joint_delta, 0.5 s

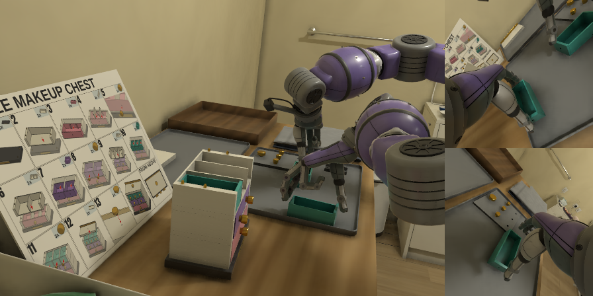R joints 128 30 -110 76 78 -106 129, 567 -257 66, -18 1 -98, 2 -100 -1, 96, tips 15 -12 123, 24 106 124, 6 106 126, -10 41 66. L joints 106 12 -85 101 36 -96 77, 522 -54 48, 1 15 -99, -100 9 0, 96, tips 15 13 123, 24 -106 124, 6 -106 125, -10 -40 66. Torso joints 333. Base. Camera 499 814 426, 24 -92 -32, -95 -28 9

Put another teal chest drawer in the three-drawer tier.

Rt500500500i500500501m500499500r500500500 L490502493498488508503500t500499500i500500500m500500500r500500500 B500500500
